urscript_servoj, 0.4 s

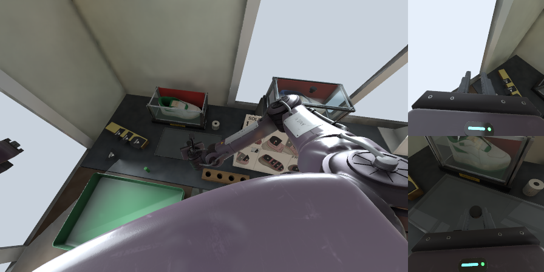R joints 60 31 -121 96 15 -64 -77, 499 -82 935, 76 0 -65, 0 -100 0, 27. L joints -2 32 35 119 -64 -56 -107, 524 474 1224, 77 28 -58, 34 -94 0, 24. Torso joints 930. Base. Camera 120 -22 1626, 49 -19 -85, -35 -94 0
servoj([1.0467, 0.5393, -2.1130, 1.6840, 0.2603, -1.1169, -1.3443]) # right
rq_move(193) # right
servoj([-0.0310, 0.5641, 0.6055, 2.0722, -1.1130, -0.9856, -1.8601]) # left
rq_move(199) # left
set_torso([0.930])
set_base([0.000, 0.000, 0.0000])

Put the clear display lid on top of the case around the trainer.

servoj([1.0342, 0.6973, -1.7656, 1.8677, -0.0786, -1.1553, -1.3493]) # right
rq_move(255) # right
servoj([-0.0315, 0.5639, 0.6064, 2.0721, -1.1133, -0.9852, -1.8601]) # left
set_base([0.000, 0.000, -0.0001])
